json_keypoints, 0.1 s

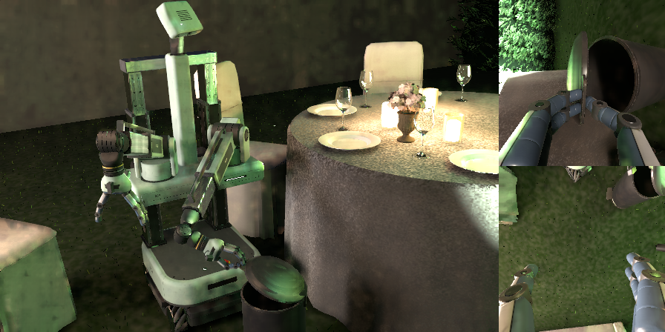R 619 -437 789, 0 0 -100, 58 81 0, 126, tips 0 -75 146, 12 74 147, -12 74 147. L 543 -18 463, 53 72 -45, -27 -37 -89, 1, tips 0 11 145, 12 -7 146, -12 -7 146. Camera 1989 -645 1430, -85 40 -35, 44 90 -5
{"right": {"points": [618.3, -437.2, 909.3, 576.0, -496.6, 789.3, 661.1, -377.9, 789.4], "thumb": [0.0, -74.9, 145.6], "index": [11.5, 73.6, 146.7], "middle": [-11.5, 73.6, 146.7]}, "left": {"points": [479.6, -103.9, 518.0, 539.9, -21.5, 454.1, 545.5, -13.8, 472.6], "thumb": [0.0, 11.2, 145.0], "index": [11.5, -6.6, 145.9], "middle": [-11.5, -6.7, 146.0]}}

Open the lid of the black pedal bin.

{"right": {"points": [618.1, -437.2, 909.4, 575.9, -496.7, 789.3, 660.9, -377.9, 789.4]}, "left": {"points": [495.3, -83.0, 564.9, 550.5, -7.5, 489.0, 557.2, 1.8, 505.9], "thumb": [0.0, 2.7, 141.4], "index": [11.5, -0.7, 143.4], "middle": [-11.5, -0.6, 143.3]}}
